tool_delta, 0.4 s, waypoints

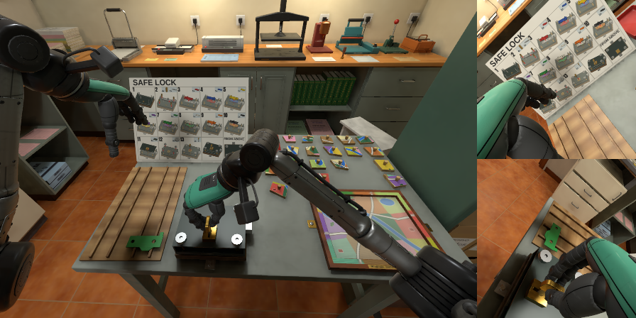R -72 392 240, 0 100 0, -100 0 6, 2, tips 15 38 124, 23 55 126, 6 56 125, -10 41 57, -22 42 51. L -238 238 360, 0 100 0, -11 0 -99, 96, tips 15 12 123, 21 -106 124, 4 -106 125, -13 -107 122, -28 -104 102. Base. Head 6 34. Camera 1305, -1 66 76, 100 1 0

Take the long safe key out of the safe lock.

R500501496500500502498t503524490i498487494m499490495r500500500l500500500 L500500500 B500500500
